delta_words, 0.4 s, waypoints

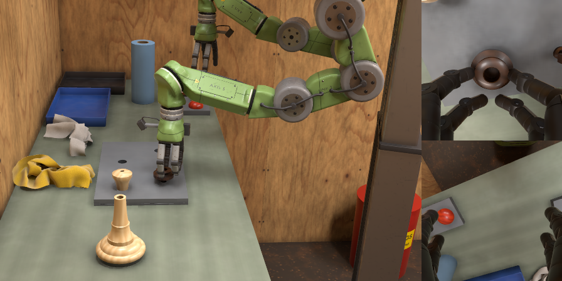R 4 518 1906, 0 100 0, -24 0 -97, 126, tips 18 -74 147, 18 74 147, -18 74 147, -18 -74 147. L -78 677 1439, 0 100 0, 12 0 99, 38, tips 18 26 147, 18 -28 147, -18 -12 143, -18 12 143. Base. Camera 735, 2 38 93, 100 -4 0

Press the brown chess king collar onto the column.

R right 0 tipaway 0 L left 2 up 47 near 10 ccw 3 close 15t500489497i501518495m500500500r500500500 B500500500
